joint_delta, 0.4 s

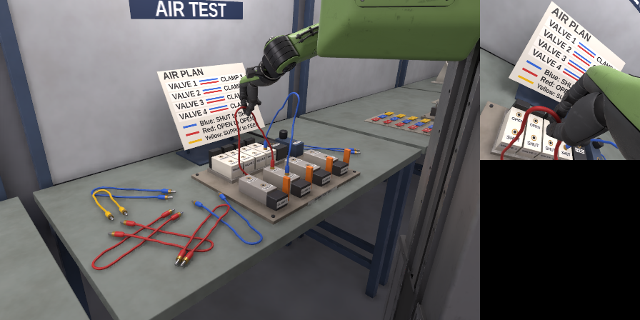R joints -39 72 135 -82 101, 339 -422 1119, 12 -19 -97, 68 -70 22, 0, tips 20 39 124, 21 52 125, 6 33 92, -9 32 92. Torso joints 941. Base. Camera 101 489 1361, 26 -88 -39, -96 -28 0

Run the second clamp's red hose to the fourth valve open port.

R555474498429521500t500501500i500499500m500500500r500500500 B500500500
